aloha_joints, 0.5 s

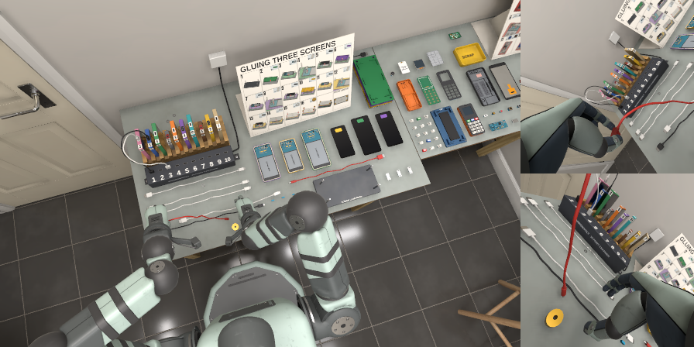R joints 131 -1 42 131 45 28 31, 416 -55 76, 0 7 -100, 100 0 0, 54, tips 13 6 104, 20 72 105, 5 73 105, -8 34 55. L joints 161 30 58 130 68 -14 -1, 415 160 301, 0 14 -99, -100 0 0, 5, tips 13 -26 104, 13 -50 106, 6 -38 53, -9 -36 47. Torso joints 699. Base. Camera 230 -40 1253, 25 -9 -96, -28 -96 2
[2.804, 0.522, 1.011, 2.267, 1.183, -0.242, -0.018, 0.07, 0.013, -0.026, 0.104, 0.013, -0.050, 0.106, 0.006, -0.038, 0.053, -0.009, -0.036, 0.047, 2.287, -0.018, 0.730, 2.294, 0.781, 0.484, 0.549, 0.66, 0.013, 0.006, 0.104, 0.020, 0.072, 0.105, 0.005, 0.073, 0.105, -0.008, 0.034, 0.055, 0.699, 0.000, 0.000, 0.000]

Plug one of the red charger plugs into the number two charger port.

[2.818, 0.555, 0.994, 2.277, 1.188, -0.240, -0.047, 0.00, 0.014, -0.035, 0.101, 0.015, -0.040, 0.102, 0.006, -0.038, 0.053, -0.009, -0.036, 0.047, 2.245, -0.190, 0.767, 2.207, 0.872, 0.413, 0.651, 0.42, 0.013, 0.017, 0.104, 0.020, 0.061, 0.105, 0.005, 0.062, 0.105, -0.008, 0.034, 0.055, 0.699, 0.000, 0.000, 0.000]
